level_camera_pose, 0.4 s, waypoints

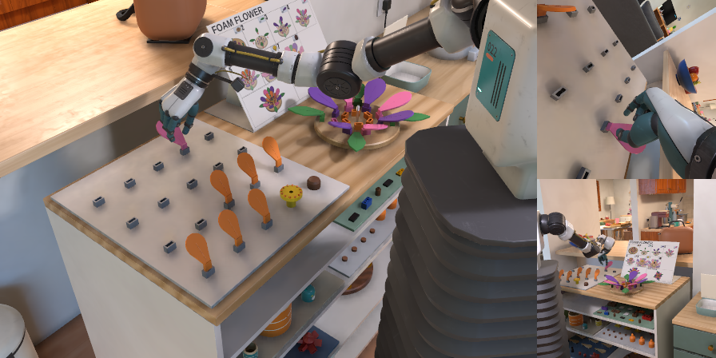R -234 701 1150, -21 96 18, -64 0 -77, 16, tips 15 25 125, 15 69 125, 6 43 74, -10 40 66, -21 39 60. Base. Camera 774, -1 59 81, 100 2 0
R442675538479596518436500423016t500500500i500500500m500500500r500500500l500500500 B500500500

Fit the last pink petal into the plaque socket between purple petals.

R443680540479596518436500423016r500500499
